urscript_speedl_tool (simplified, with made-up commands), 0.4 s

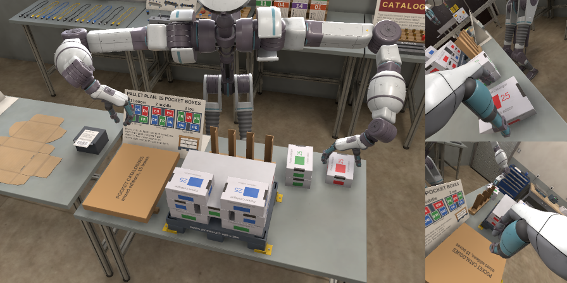R -414 948 1198, 0 100 0, 99 0 -16, 20, tips 22 38 153, 30 78 155, 6 78 154. L 522 1234 1199, 0 100 0, 96 0 -28, 119, tips 21 14 152, 30 -129 153, 6 -131 154. Base. Camera 2035, -3 67 74, 100 5 0

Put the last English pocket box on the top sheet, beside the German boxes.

right: speedl(in_tool([0.000, 0.000, 0.000, 0.00, 0.00, 0.00]), a=5)
right: rq_move(212)
right: set_thumb([0.000, 0.000, 0.000])
right: set_index([0.000, 0.000, 0.000])
right: set_middle([0.000, 0.000, 0.000])
left: speedl(in_tool([-0.002, -0.002, 0.063, 0.00, 0.00, -0.01]), a=5)
left: rq_move(0)
left: set_thumb([0.000, 0.000, 0.000])
left: set_index([0.000, 0.000, 0.000])
left: set_middle([0.000, 0.000, 0.000])
set_base([0.000, 0.000, 0.000])
